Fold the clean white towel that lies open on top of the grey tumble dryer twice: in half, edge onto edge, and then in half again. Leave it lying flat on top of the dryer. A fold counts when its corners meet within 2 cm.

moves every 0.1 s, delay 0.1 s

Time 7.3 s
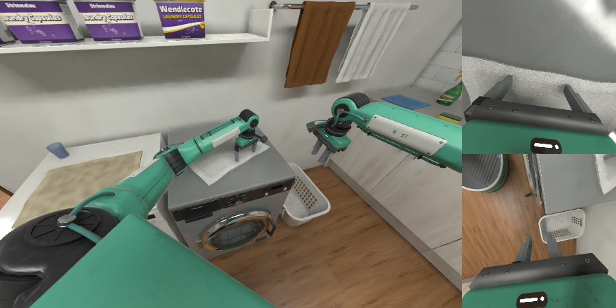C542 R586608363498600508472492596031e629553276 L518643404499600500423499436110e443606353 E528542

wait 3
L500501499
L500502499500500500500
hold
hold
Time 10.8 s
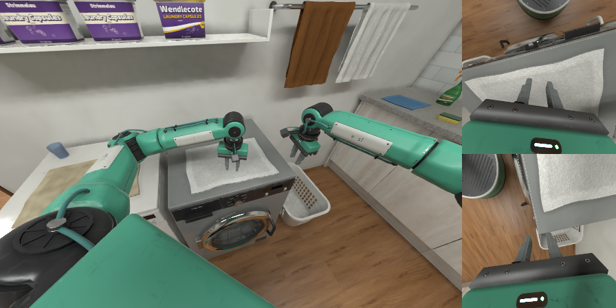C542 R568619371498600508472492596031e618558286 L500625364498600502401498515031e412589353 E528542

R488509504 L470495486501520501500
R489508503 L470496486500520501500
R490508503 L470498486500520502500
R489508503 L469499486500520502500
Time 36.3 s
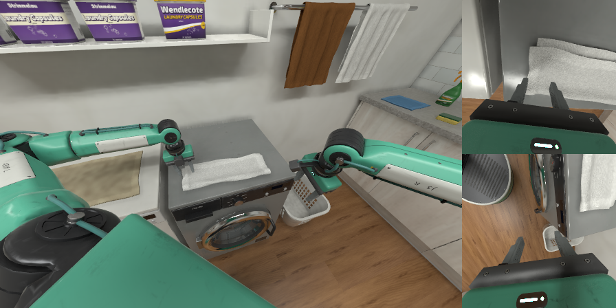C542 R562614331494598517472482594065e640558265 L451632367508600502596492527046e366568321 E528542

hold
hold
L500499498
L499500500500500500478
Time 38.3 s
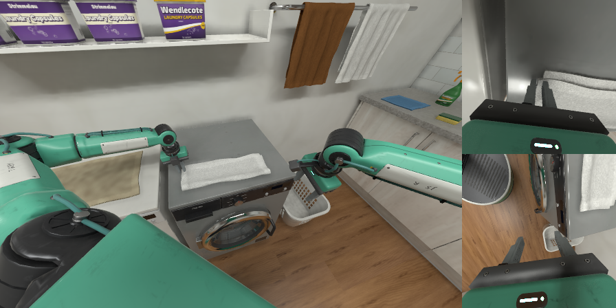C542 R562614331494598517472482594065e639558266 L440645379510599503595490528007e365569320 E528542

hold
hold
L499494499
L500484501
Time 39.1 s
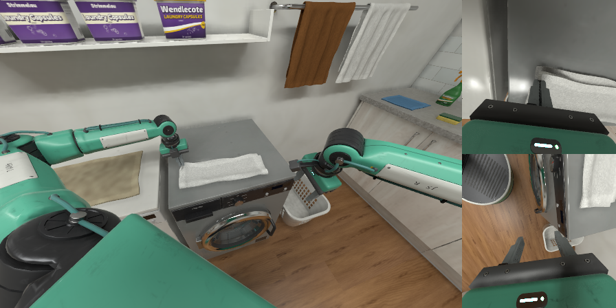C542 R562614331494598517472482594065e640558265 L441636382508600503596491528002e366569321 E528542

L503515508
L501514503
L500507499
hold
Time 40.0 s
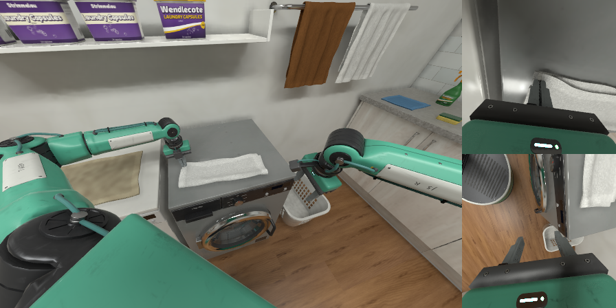C542 R562614331494598517472482594065e640558265 L442642385508600503596491528004e368573323 E528542

hold
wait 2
L501497499
L502487499
L505475500e503497504
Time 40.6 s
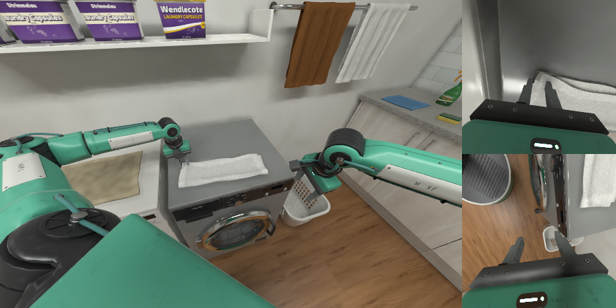C542 R562614331494598517472482594065e640558265 L442641385508600502596491528026e368573323 E528542

L517470503500500501500e512503514
L532472507499500502500e523511526
Re499497502 L545480510499500503500e534521535
L550485512499500504500e542522538
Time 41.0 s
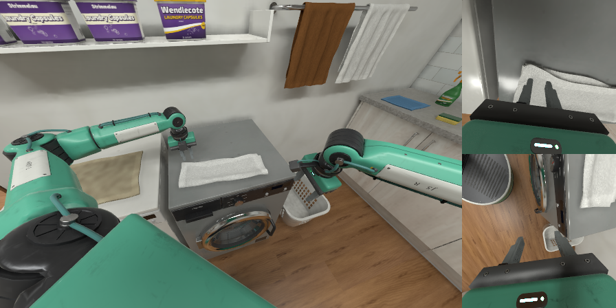C542 R562614331494598517472482594065e640558265 L451630388507600502596493528026e372573328 E528542

L552490511499500504500e547520538
L552492511500500503500
L552495510500500502500
L552496511500500502500
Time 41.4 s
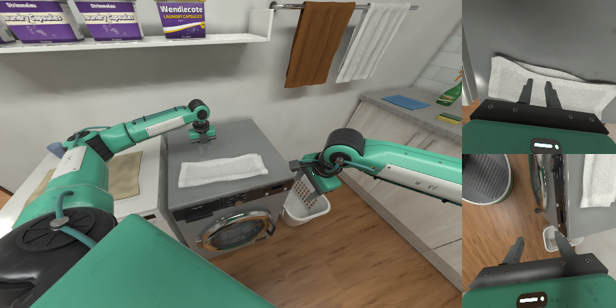C542 R562614331494598517472482594065e639556265 L472626393502600500596498528026e390581343 E528542

L552498511500500502500
L553499511500500502500
L553500511500500502500
L553501511500500502500
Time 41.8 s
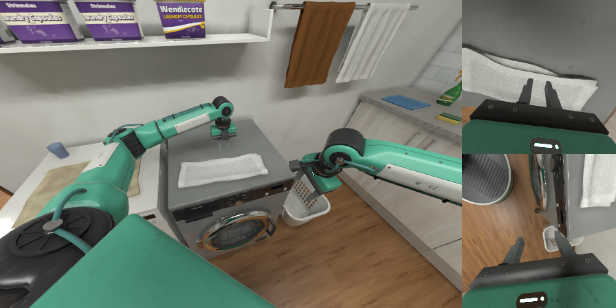C542 R562614331494598517472482594065e639556265 L493626398499600499596501529026e411585354 E528542

L552502511500500502500
L552504510500500502500
L550505510500500502500
L548506510500500502500
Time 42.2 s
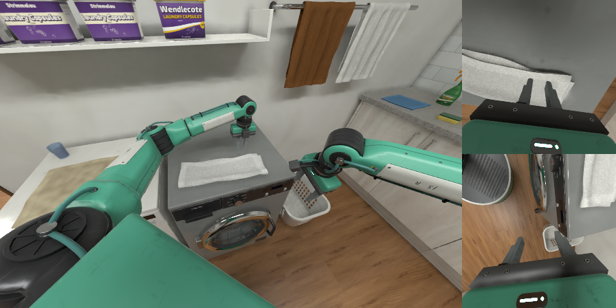C542 R562614330494598517472482594065e639556265 L515628404496600498596505529026e434587360 E528542

L542507509500500502500
L535510507500500502500
L526511505
L518512503500500501500
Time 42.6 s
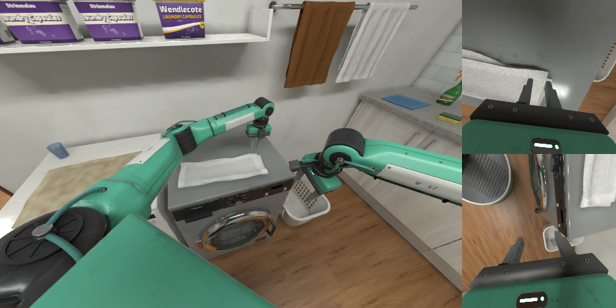C542 R562614330494598517472482594065e639556265 L531632408492600497595508529026e454586361 E528542

L509508502
hold
hold
hold
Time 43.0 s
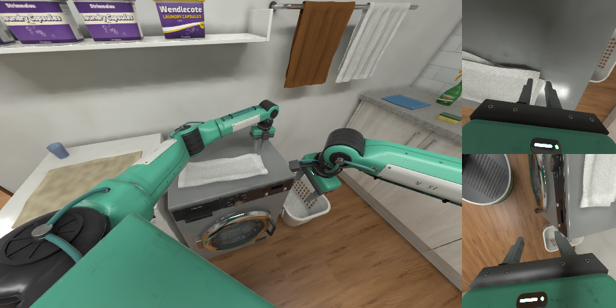C542 R562614330494598517472482594065e639556265 L535635409492600497595509529026e461586360 E528542

hold
hold
L499500499
hold
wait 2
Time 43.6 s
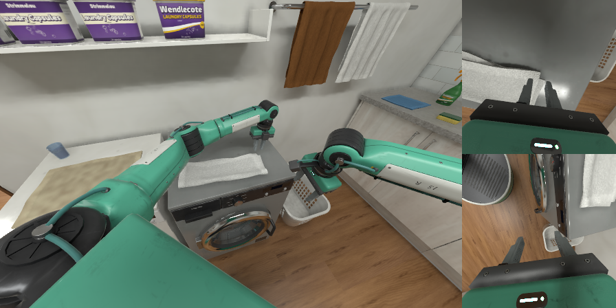C542 R562614330494598517472482594065e639556265 L535635409492600497595509529026e461586360 E528542

L496508500e500500500
L492517502501501500500
L492521503
L494519502
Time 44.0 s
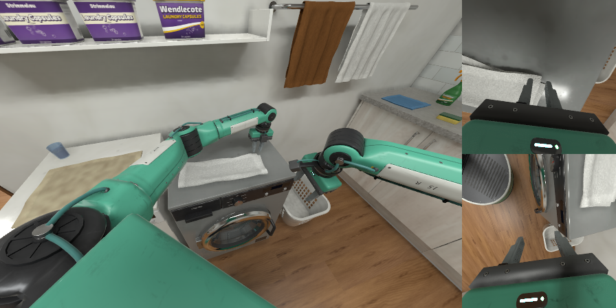C542 R562614330494598517472482594065e639556265 L533639409492600498596509528026e460587360 E528542

L497515501
L499511499
hold
hold
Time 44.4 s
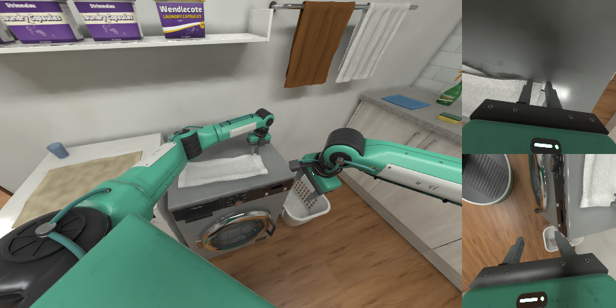C542 R562614330494598517472482594065e639556265 L532645410492600498596509528027e459590359 E528542

hold
L499502499500500500474
hold
hold
hold
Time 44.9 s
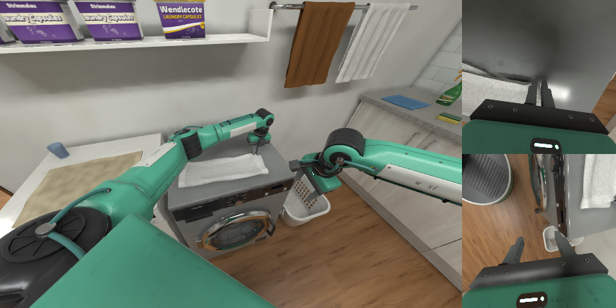C542 R562614331494598517472482594065e639556265 L532645411491600498596509528003e460590360 E528542

hold
hold
L502492497
L504481495
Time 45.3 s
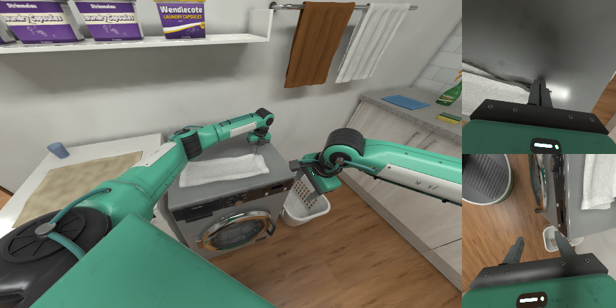C542 R562614331494598517472482594065e639556265 L532644411491600497596509528002e460589360 E528542

L509479491
L512484487
L510497489
L506508493
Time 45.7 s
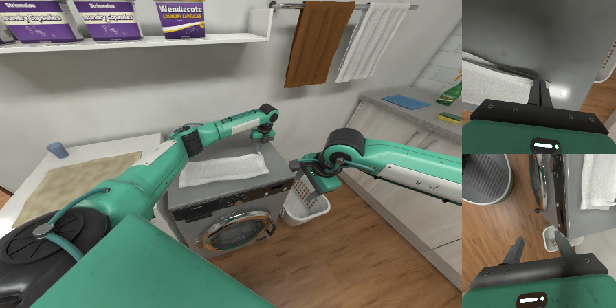C542 R562614330494598517472482594065e639556265 L536638407491600498596509528002e460587360 E528542

L502510497
hold
hold
hold
L499499499500500500540
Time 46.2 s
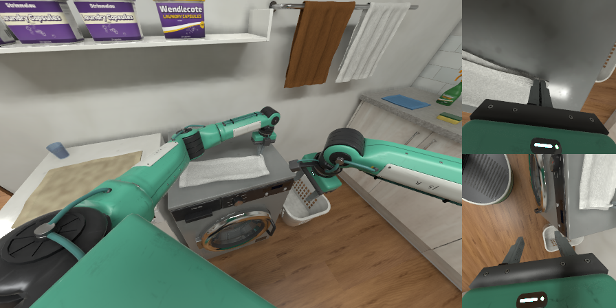C542 R562614330494598517472482594065e639556265 L537641406491600498596509528002e462589359 E528542

L499500499500500500540
L500499499500500500540
L500499499500500500521
hold
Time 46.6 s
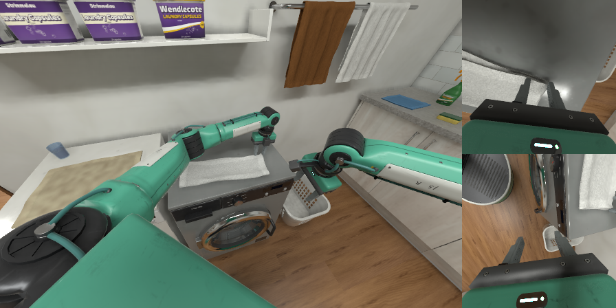C542 R562614330494598517472482594065e639556265 L537641406491600498596509528044e461589359 E528542

hold
hold
hold
L501494497
L504485495
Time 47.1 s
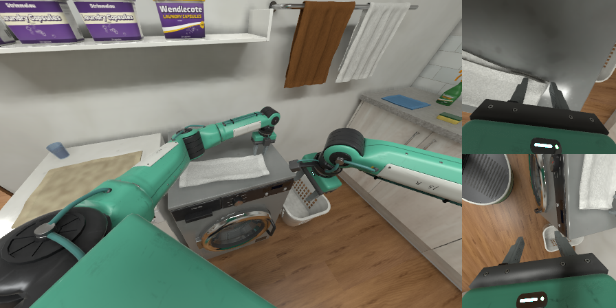C542 R562614330494598517472482594065e639556265 L537641406491600497596509528046e462589359 E528542

L505478489500501500500
L505478479500503502500
L502484472500504503500
L500492470499504503500
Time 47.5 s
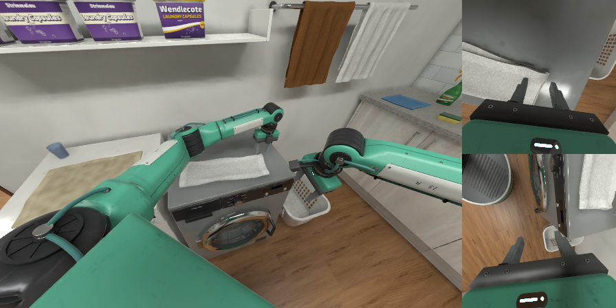C542 R562614330494598517472482594065e639556265 L539634402490600498596510526046e461587360 E528542

L498501474499504503500
L498507480499504503500
L499508488499503502500e502501499
hold
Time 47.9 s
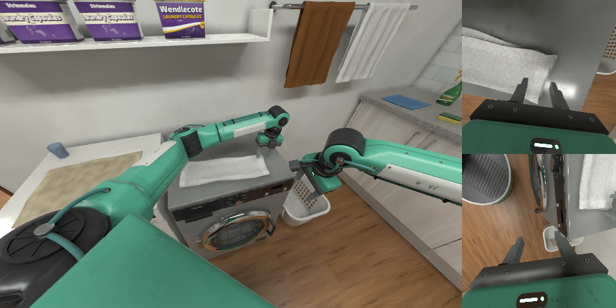C542 R562614330494598517472482594065e639556265 L539634391486599498597514520046e460588360 E528542

L499500498
L499499499500500500500
hold
L499504498500501500505
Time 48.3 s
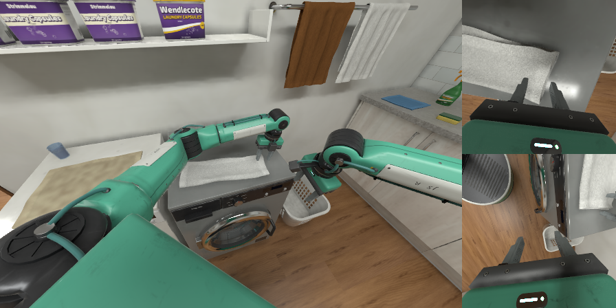C542 R562615330494598517472482594065e639557265 L539635390485599497597515519046e460588360 E528542

L498513497500502500500
L498519497500503500500
L498519498
L499516498
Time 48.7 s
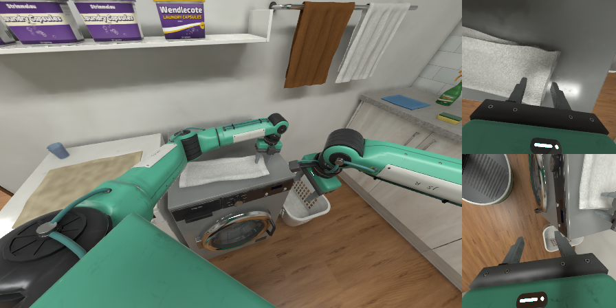C542 R562614330494598517472482594065e639557265 L538641389485599497598515516051e459591359 E528542

L499512498
L499508499
hold
hold
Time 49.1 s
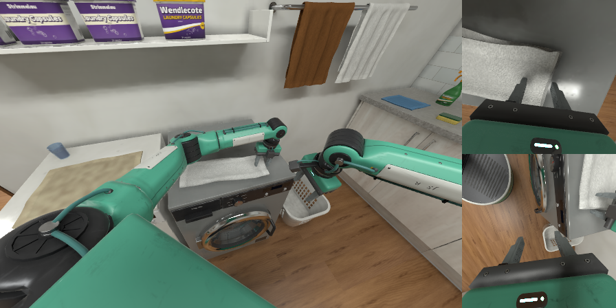C542 R562614331494598517472482594065e639557265 L538645390485599498598515516051e459593359 E528542

hold
L499503499500500500460
L499503499500500500460
L498502499500500501490
L499501499500500501490
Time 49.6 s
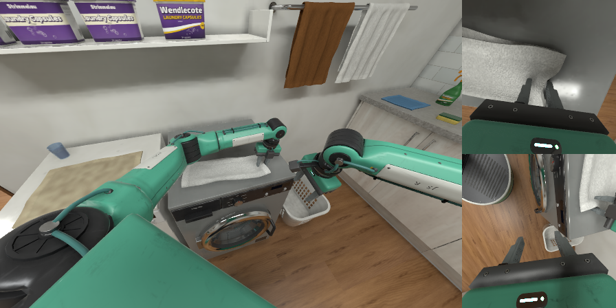C542 R562615331494598517472482594065e639557265 L538645389486599498598514516020e459593359 E528542

L500502499500500500490
L500501499500500500490
L499503499500500500494
L500502499500500500494
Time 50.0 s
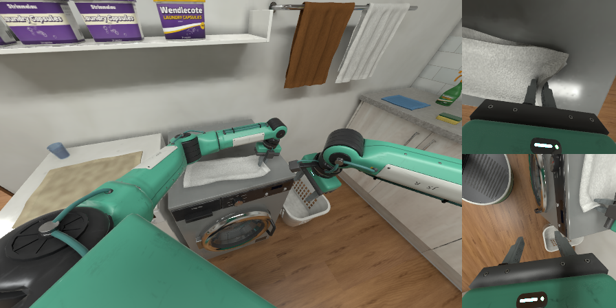C542 R562614331494598517472482594065e639557265 L538645390485599498598515515012e459593359 E528542

L500502499500500499494
hold
hold
hold
